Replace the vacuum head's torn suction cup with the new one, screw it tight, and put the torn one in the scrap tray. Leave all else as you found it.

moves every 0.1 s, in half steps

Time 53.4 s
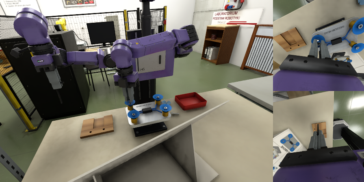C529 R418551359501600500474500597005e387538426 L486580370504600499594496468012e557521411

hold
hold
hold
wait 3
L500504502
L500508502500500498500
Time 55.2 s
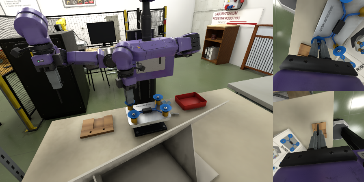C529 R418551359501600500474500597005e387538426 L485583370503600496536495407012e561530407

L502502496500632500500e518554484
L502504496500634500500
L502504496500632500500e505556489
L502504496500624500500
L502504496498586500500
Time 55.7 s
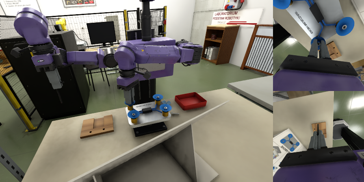C529 R417551359501600500474500597005e387538426 L484583370498600496438496421012e563541404

hold
L502504496498512500500
hold
hold
hold
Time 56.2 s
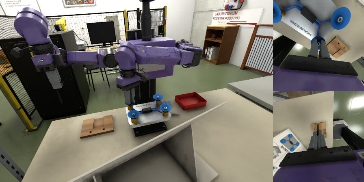C529 R418551359501600500474500597005e387538426 L484583370497600496424495435012e563543404

L502504496500500500515
L502504496500500500505
hold
hold
L500500500
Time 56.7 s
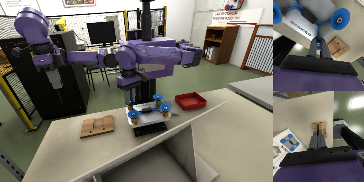C529 R418551359500600500474500597005e387538426 L484582370496600496424495435017e564542404

L500488500e500496502
L504466500500496500500e500484502
L514442502500492500500e506468503
L537438507500476500500e534456502
L573458517500454500500e574456501
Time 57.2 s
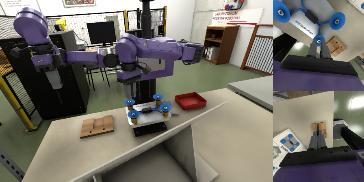C529 R417551359501600500474500597005e387537426 L487574370497600496428495431017e565538404

R518500502500498500500 L602478524502436498500e606458505
R550500506500494500500 L619492531502426498500e621460513
R583500514500490500500 L627496533504422498500e624460523
R604500521500486500500 L629496536504422500500e625462535
R616502526500484498500 L629496536504422500500e620462545
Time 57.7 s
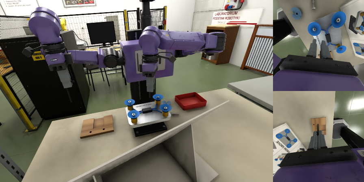C529 R430552361500600500469500595005e388534424 L513571376499600495475495403017e592529408

R622504527500482498500 L627500535504422498500e612466554
R624504525500484496500 L627500535504422498500e609470564
R624502523500484496500 L627498535504422498500e604474573
R626500521500484496500e543450457 L629494536504422500500e601478583
R626500521500482498500e550448454 L629494536504422500500e596482590
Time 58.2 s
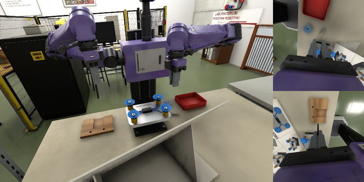C529 R457552367501600501457500590005e395523417 L542571384501600497535497407017e617522423

R624504521500482498500e556450452 L629494536504422500500e587490595
R620504521500484498500 L625494535504422500500e579496598
R606510521500486496500 L623492533504422500500e571504599
R584516518500490496500 L621492531504422500500e562510600
R555528513500494498500 L613496528502428500500e551516593
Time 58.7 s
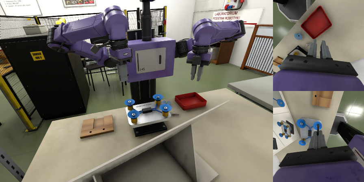C529 R483554371501600501446500584005e408513407 L571569391500600499583499444017e635522445

R528540505500496498500 L598500524502436500500e541522579
R510540501e501506494 L570502519502454500500
Re496504500 L539502509502474498500
R498508500 L514502504
hold
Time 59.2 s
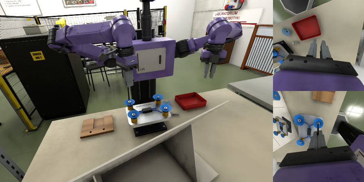C529 R487561372502600501445500583005e409514405 L586569395500600500596500473017e641526457

hold
hold
hold
hold
R500506500502506498500
R502512498502510496500
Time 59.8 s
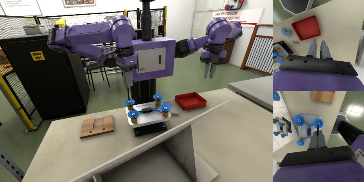C529 R486561372503600502446500584005e409514405 L586569395500600500596500473017e641526457

R502516498502510496500
R502514500
R502512500
R502510502
hold
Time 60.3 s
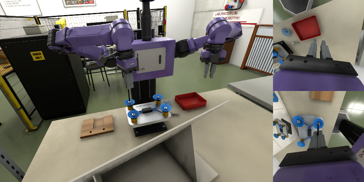C529 R487563372503600502449500586005e409515405 L586569396500600500596500473017e641526457

R500510500502500498500
hold
hold
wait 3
R500508502
R500504502
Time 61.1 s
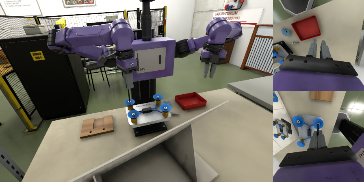C529 R487563372504600502449500586005e408515405 L586569395500600500596500473017e641526457

R500504504
hold
R501504506
R501504506
hold
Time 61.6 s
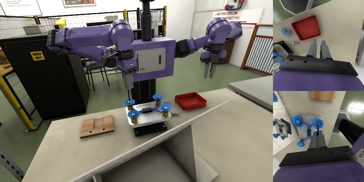C529 R487564372504600502449500586005e408515405 L586569395500600500596500473017e641526457

hold
R502504502
R502506498
R502506498
hold
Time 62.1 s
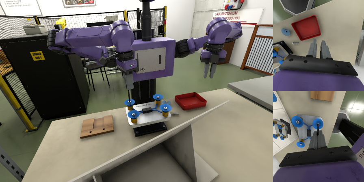C529 R487564372504600503449500586005e408515405 L586569395500600500596500473017e641526457

hold
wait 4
R502504500500500500519
hold
hold
R500498500
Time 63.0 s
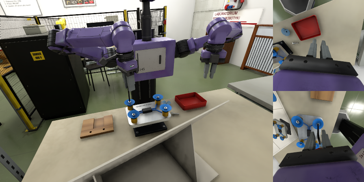C529 R487565372504600503449500586024e409515405 L586569395500600500596500473017e641526457

R500488502
R500470502
R497460506
R495458511500500502500
R491470523498500504500
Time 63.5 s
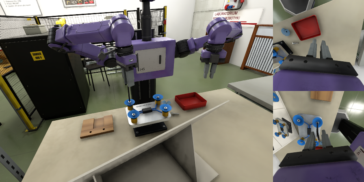C529 R487559373504600502449500586024e409513406 L586569395500600500596500473017e641526457

R488484535497500506500
R488496535497500506500
hold
R497502508
hold
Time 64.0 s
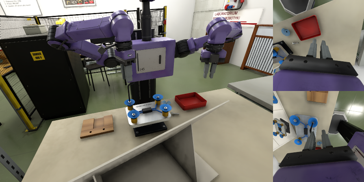C529 R485557379501600501449500586024e407511409 L586569395500600500596500473017e641526457

hold
R500500500
R500502500500500500476
R500508502
R500516502e495514493
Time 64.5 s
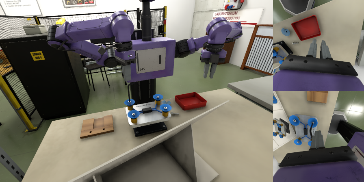C529 R485558379500600501449500586000e407511409 L586569395500600500596500473017e641526457

R498524500
R511524495
R529520491500498500500
R543510481
R545502465
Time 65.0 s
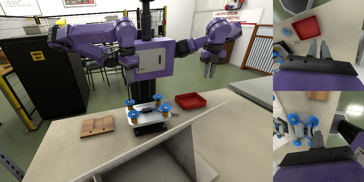C529 R489562377500600501448499586000e410512406 L586569395501600500596500473017e641526457

R528498451498498500500
R509500445498496498500
R484500448
R467500454
R453500470500498500500
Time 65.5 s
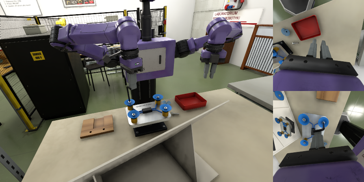C529 R490562366501600501447500585000e414512402 L586569395500600500596500473017e641526457

R445502489
R444500511500496500500e455528523
R452500530
R468498547500496502500
R489500557
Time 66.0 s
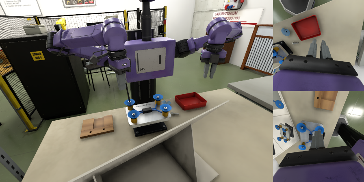C529 R479562369501600500445500584000e405517407 L586569395500600500596500473017e641526457

R511500558500496502500
R530500552
R544502538
R554504519502498500500
R557504495
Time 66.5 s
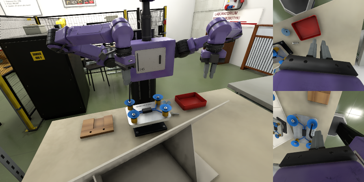C529 R485563379500600500443500582000e407514408 L586569395501600500596500473017e641526457

R552502472500496498500
R536500456e538496468
R517502444500496498500e526506471
R495502439e513512479
R475502443500498500500e495516491
